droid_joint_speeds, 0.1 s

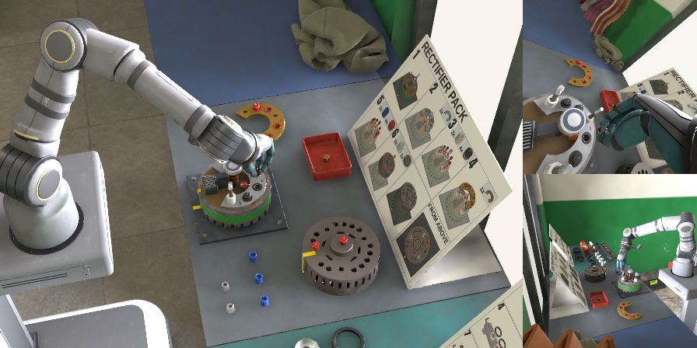R joints 132 -36 101 109 79 69 -98, 492 -25 127, 0 1 -100, 79 61 1, 8, tips 13 28 104, 20 49 105, 5 48 105. Torso joints 495. Base. Camera 315 -1001 1279, 12 64 -76, 98 -21 -2

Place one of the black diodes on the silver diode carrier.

[0.08, -0.07, 0.14, 0.09, 0.14, -0.08, -0.15, 1.00, 0.000, 0.000, 0.000, 0.000, 0.000, 0.000, 0.000, 0.000, 0.000, 0.000, 0.000, 0.000, 0.00]
